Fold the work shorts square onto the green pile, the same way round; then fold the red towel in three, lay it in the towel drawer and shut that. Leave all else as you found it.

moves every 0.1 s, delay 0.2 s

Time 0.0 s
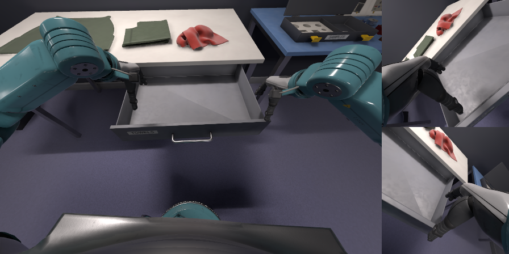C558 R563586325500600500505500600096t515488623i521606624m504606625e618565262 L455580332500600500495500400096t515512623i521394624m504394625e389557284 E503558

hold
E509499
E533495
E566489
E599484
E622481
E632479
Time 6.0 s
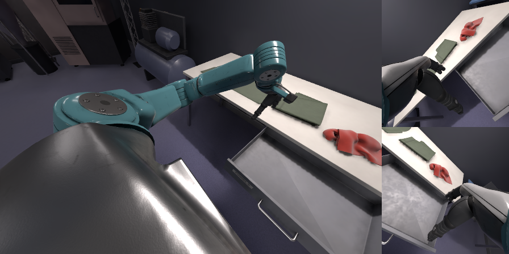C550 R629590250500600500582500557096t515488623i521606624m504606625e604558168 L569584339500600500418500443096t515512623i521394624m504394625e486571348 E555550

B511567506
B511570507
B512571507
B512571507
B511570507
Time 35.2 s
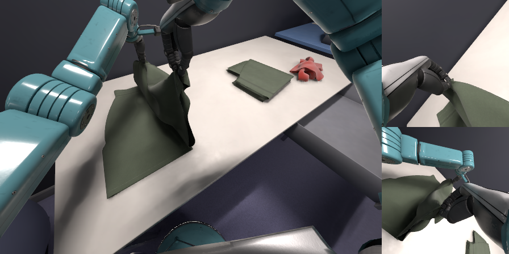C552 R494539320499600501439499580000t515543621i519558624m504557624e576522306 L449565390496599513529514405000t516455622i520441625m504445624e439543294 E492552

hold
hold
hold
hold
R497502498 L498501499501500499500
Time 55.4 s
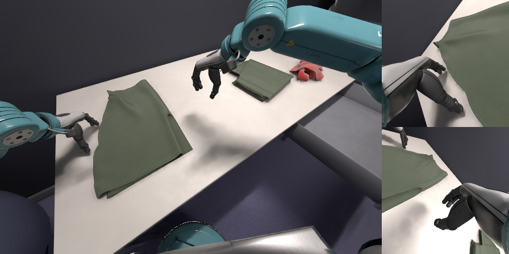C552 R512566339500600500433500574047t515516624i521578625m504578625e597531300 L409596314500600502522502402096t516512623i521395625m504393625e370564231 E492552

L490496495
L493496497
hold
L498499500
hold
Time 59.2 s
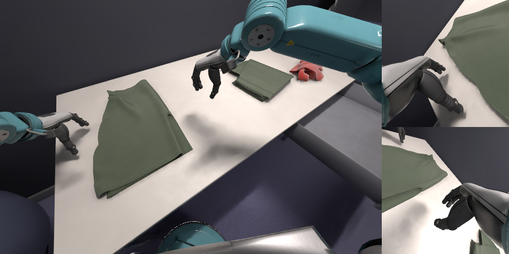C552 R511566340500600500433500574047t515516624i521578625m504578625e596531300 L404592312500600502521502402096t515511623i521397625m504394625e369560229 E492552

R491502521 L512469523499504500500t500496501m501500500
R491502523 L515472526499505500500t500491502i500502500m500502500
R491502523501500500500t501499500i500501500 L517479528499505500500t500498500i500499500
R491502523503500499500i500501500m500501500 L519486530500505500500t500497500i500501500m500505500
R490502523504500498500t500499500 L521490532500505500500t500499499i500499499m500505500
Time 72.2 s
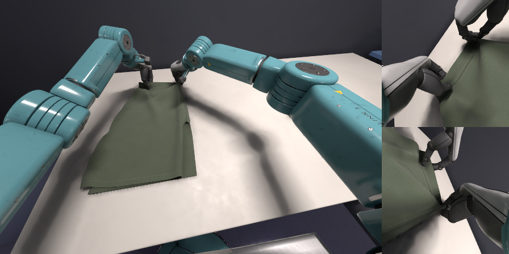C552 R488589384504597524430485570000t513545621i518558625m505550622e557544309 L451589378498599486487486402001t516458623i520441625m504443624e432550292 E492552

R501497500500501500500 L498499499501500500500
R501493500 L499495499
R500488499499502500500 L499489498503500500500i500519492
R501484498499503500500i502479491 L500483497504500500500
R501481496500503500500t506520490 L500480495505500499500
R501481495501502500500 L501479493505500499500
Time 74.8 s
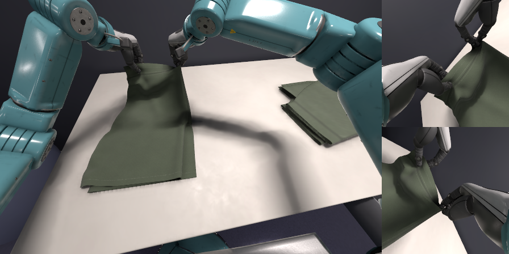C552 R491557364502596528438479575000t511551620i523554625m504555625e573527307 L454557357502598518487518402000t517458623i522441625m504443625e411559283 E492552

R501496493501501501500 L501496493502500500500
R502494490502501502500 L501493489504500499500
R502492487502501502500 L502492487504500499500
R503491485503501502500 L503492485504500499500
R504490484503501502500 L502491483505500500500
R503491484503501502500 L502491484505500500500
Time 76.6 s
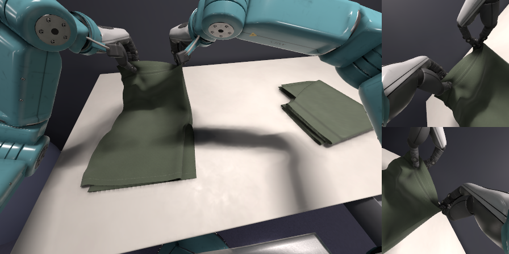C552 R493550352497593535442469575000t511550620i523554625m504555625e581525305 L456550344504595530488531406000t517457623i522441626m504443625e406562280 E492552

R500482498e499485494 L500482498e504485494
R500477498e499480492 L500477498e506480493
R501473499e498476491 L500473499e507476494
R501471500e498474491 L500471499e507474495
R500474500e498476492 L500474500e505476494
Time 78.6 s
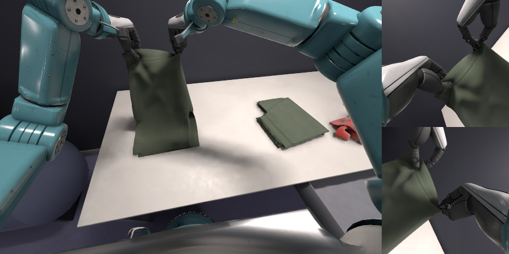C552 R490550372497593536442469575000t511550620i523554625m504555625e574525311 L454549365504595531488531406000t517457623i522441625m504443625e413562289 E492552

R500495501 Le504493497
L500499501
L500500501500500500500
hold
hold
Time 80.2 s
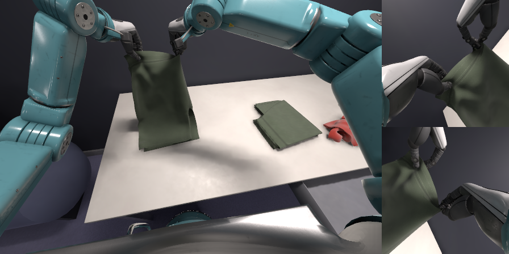C552 R490551374497593536442469575000t511550620i523554625m504555625e573526311 L453551367504595531487531406000t517457623i522441625m504443625e414563289 E492552

R497480493502504499500 L498480498503504500500
R497477492502505499500 L498478497503504500500
R497476492503505498500 L498476497503505500500
R496476491503505498500 L497476498503505499500
R496478491503505498500 L497477498504505499500
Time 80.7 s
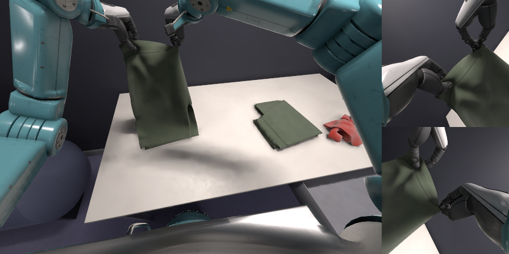C552 R489541371502592540448467578000t511550620i523554625m504555625e570519311 L452541366506594535481535408000t517457623i522441625m504443625e413558290 E492552

R496479491503506498500 L498478497504505500500
R496480491504506498500 L498479497504505500500
R496481491503506498500 L498481497503505500500
R495482491503505498500 L497483498503504500500
R495484490503505498500 L497485497503504500500
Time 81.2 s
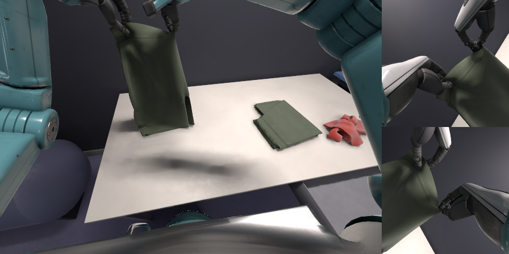C552 R487531367508589545454464581000t511550620i523553625m504555625e565513309 L451531365510591540474541412000t517457623i522441626m504443625e412554291 E492552

R495487490503505498500 L497487497504505500500
R495489490503506498500 L497489497504505499500
R495492490504506498500 L497490497504505499500
R495493489504506498500 L497493497504506500500
R495494489504507498500 L497495497504506500500
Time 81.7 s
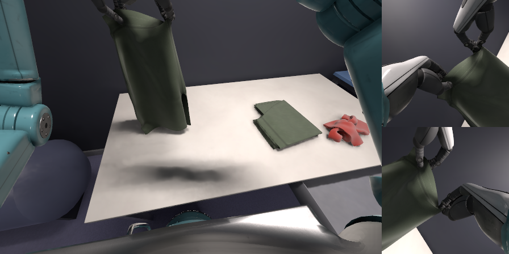C552 R485524362516586549461460583000t511551620i523553625m504555625e558506306 L450524364514588545467547418000t518457623i522441626m504443625e410552291 E492552

R494495489504508498500 L496495497505507500500
R494495489505508497500 L496495497505507500500
R494496488505508497500 L496495497505507500500
R495495488505508498500 L497495497505507499500
R495496488504508498500 L497496496504507499500
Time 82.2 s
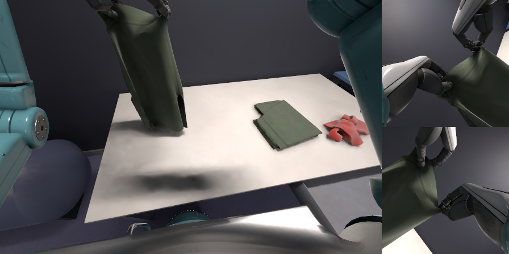C552 R482521356527581552471455584000t511551620i523553625m504555625e550502304 L448521363520584550457553427000t518457623i522441626m504443625e407553289 E492552

R494496488504508497500 L496496496504507500500
R493497488504507497500 L496497497505507500500
R494497487505507497500 L495497497505506499500
R494497487505508498500 L496497497505506499500
R494497487505508498500 L496497496505507500500
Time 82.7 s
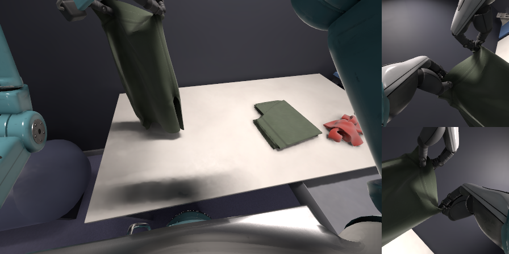C552 R480519350537575554480449584000t511551620i523553625m504555625e540499300 L447519361527580554449559437000t518457622i522441626m504443625e405556287 E492552

R493498487504508497500 L496497496505507500500
R493498487504508497500 L496498497505507500500
R493498486505508497500 L496498497505507500500
R494499486505508498500 L496499496505507500500
R494500486504507498500e481495485 L496499496504507500500
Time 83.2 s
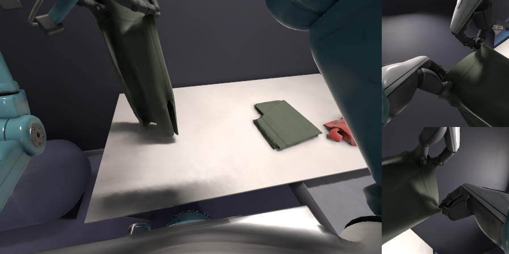C552 R477518343548569554490443582000t511551620i523553625m504555625e529498295 L445518360534575557442564450000t519457622i522441626m504444625e404558286 E492552

R494500488504506498500e482491481 L496499497504506500500
R495499490503505498500e485491482 L496499498503505500500
R497499493502504499500e489494487 L497500498502503500500
R499499496501503499500 L499500499501502500500
hold
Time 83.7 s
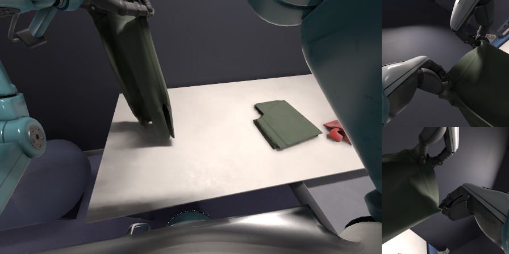C552 R474517338556564553496438579000t511551620i523553625m504555625e521495287 L443517358539571558438567460000t519457622i523441626m504444625e403559285 E492552

R501500499500500500500
hold
hold
L499499500
hold
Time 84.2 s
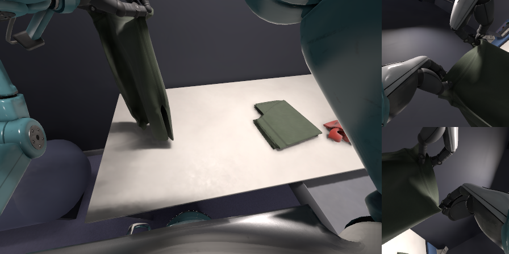C552 R474517337556563553497438578000t511551620i523553625m504555625e521495287 L443518358540571558438567460000t519457622i523440626m504444624e403559285 E492552

hold
hold
hold
hold
hold
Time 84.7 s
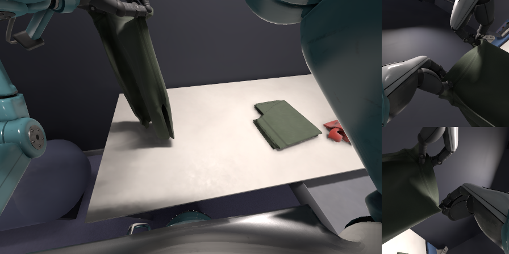C552 R474517337556563553496438578000t511551620i523553625m504555625e521495287 L443518358540571558438567460000t519457622i523440626m504444624e403559285 E492552

hold
hold
hold
hold
hold
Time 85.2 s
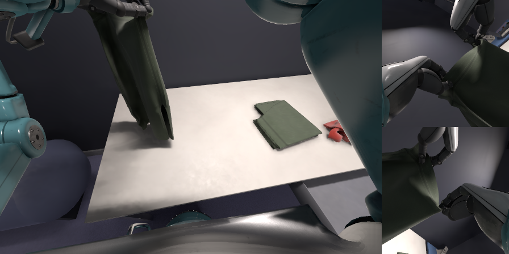C552 R474517337556563553496438578000t511551620i523553625m504555625e521495287 L443518358540571558438567460000t519457622i523440626m504444624e403559285 E492552

hold
hold
hold
hold
hold
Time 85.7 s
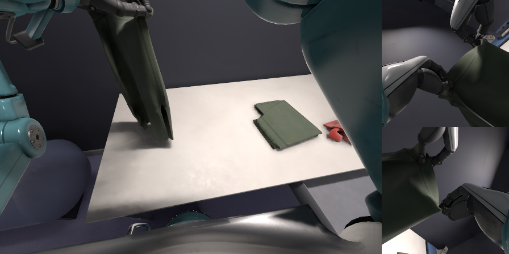C552 R474517337556563553496438578000t511551620i523553625m504555625e521495287 L443518358540571558438567460000t519457622i523440626m504444624e403559285 E492552

hold
hold
hold
B500500499
B500497494
B502491484
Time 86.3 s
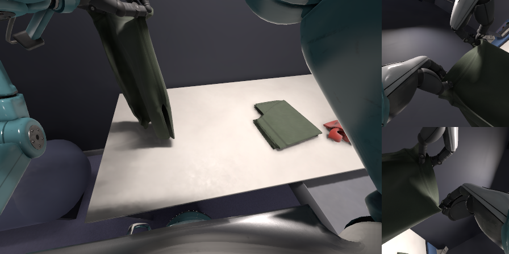C552 R474517337556563553496438578000t511551620i523553625m504555625e521495287 L443518358540571558438567460000t519457622i523440626m504444624e403559285 E492552

B503483471
B504475458
B505469447
B505464439
B506460432
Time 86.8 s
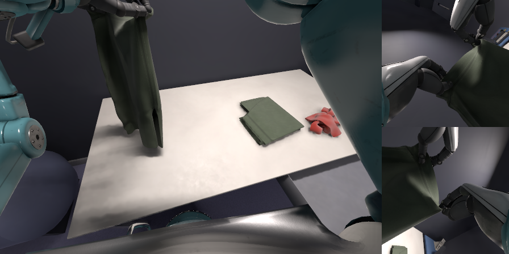C552 R474517337556563553496438578000t511551620i523553625m504555625e521495287 L443518358540571558438567460000t519457622i523440626m504444624e403559285 E492552

B506457428
B506456425
B505456424
B505457426
B505460431
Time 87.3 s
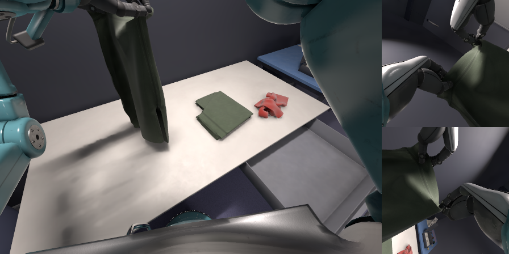C552 R474518337556564553496438578000t511551620i523553625m504555625e521495286 L443518358540571558438567460000t520456622i523440626m504444624e403559285 E492552

B505464437
B505468446
B504474456
B503481467
B502488479
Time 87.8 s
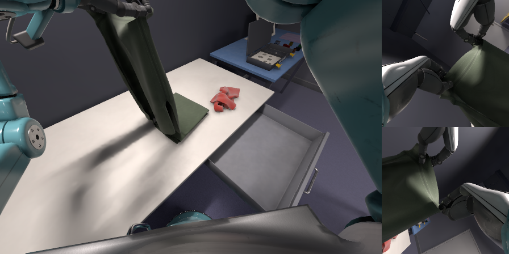C552 R474517337556564553497438578000t511551620i523553625m504555625e520495286 L443518358539571558437567460000t520456622i522440626m504445624e403559285 E492552

B501495491
hold
hold
hold
hold
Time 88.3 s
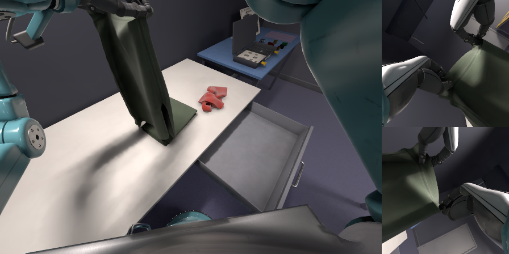C552 R474517337556563553496438578000t511551620i523553625m505555625e521495287 L443518358540571558438567460000t520456622i522440626m504445624e403559285 E492552

hold
hold
hold
hold
hold
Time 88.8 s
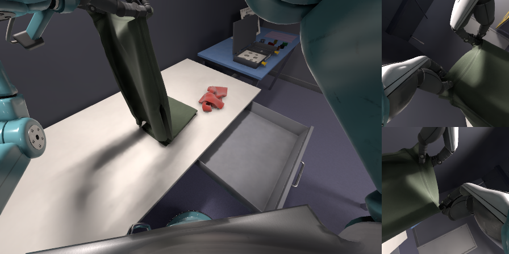C552 R474517337556563553496438578000t511551620i523553625m505555625e521495287 L443518358540571558438567460000t520456622i522440626m504445624e403559285 E492552

hold
hold
hold
hold
hold
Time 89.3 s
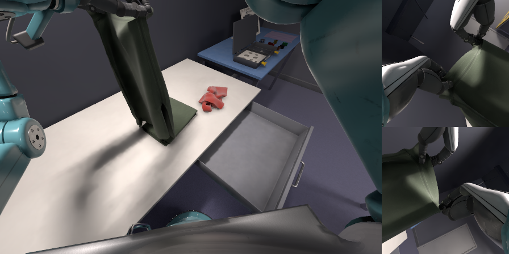C552 R474517337556563553496438578000t511551620i523553625m505555625e521495287 L443518358540571558438567460000t520456622i522440626m504445624e403559285 E492552

hold
hold
hold
hold
hold
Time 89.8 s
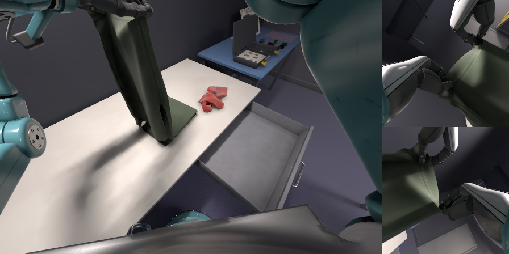C552 R474517337556563553496438578000t511551620i523553625m505555625e521495287 L443518358540571558438567460000t520456622i522440626m504445624e403559285 E492552

hold
hold
hold
hold
hold
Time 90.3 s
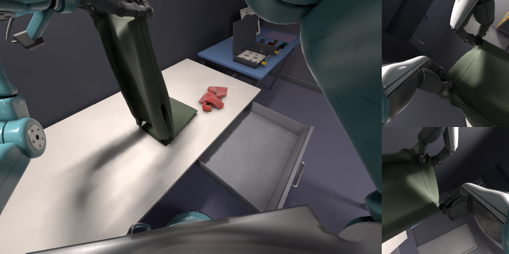C552 R474517337556563553496438578000t511551620i523553625m505555625e521495287 L443518358540571558438567460000t520456622i522440626m504445624e403559285 E492552

hold
hold
hold
hold
hold
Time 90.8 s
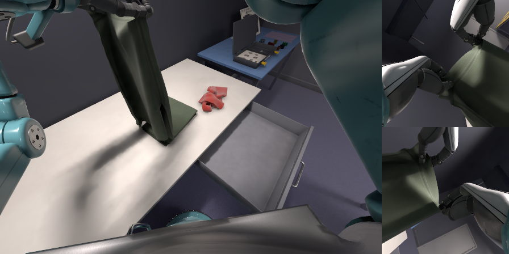C552 R474517337556563553496438578000t511551620i523553625m505555625e521495287 L443518358540571558438567460000t520456622i522440626m504445624e403559285 E492552

R500500500 L500500500
R500504501 L500503500
R501508501 L501507501
R501512502 L501512503
R502515504 L502515505
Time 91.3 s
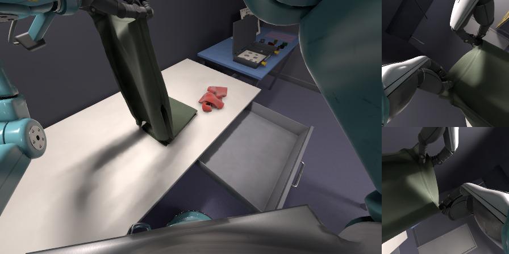C552 R474518338556563553496438578000t511551620i523553625m505555625e521495287 L443518358540571558438567460000t520456622i522440626m504445624e403559285 E492552

R503516506 L503516506
R505516507501500500500 L505516507
R506515509 L506515508
R507514510e506509511 L507514510
R508513512e508512514 L508513512
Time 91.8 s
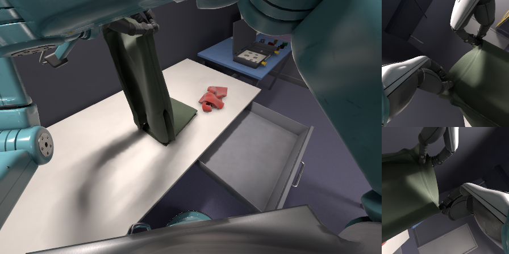C552 R476527341556563553496437578000t511551620i523553625m505555625e522499290 L445527362540571558438567460000t520456622i522440626m504445624e405565284 E492552

R509513513e509512514 L509513513
R510513514e510511513 L509512514
R510512514e510512513 L510512514
R510511514e511513513 L509511514501499500500
R509512514e511513512 L509512514
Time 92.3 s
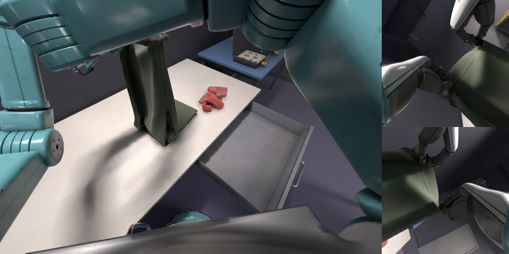C552 R481534348556563553496437578000t511551620i523553625m505555625e526505297 L450534369540571558438567460000t520456622i522440626m504445624e409567285 E492552

R509512513e511514512 L509511514
R509512513 L509511513501500499500
R509512513501500499500e509512509 L509511513
R509511514e510515510 L509512513
R510511514 L509511513501500500500
